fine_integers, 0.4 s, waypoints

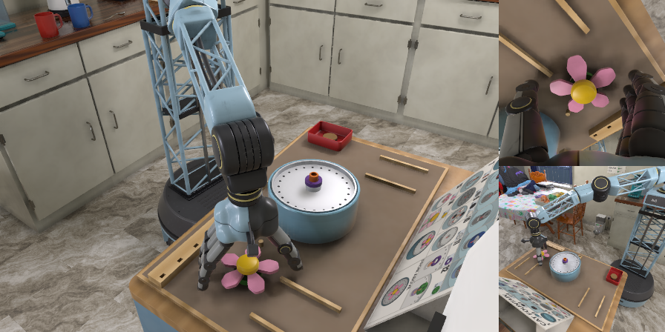R 780 -579 43, 0 0 -100, -67 -75 0, 152, tips 0 -92 176, 30 91 178, 0 90 178, -30 91 178. Camera 1179 -950 666, -59 57 -58, 71 70 -4
77975,-57926,4315,29347,-11176,-14,15230,0,-9243,17601,3034,9073,17792,0,9034,17825,-3034,9101,17795

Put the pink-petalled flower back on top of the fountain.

77975,-57927,4306,29347,-11171,-13,14205,0,-8208,17621,3034,7962,17810,0,7981,17844,-3034,7934,17822
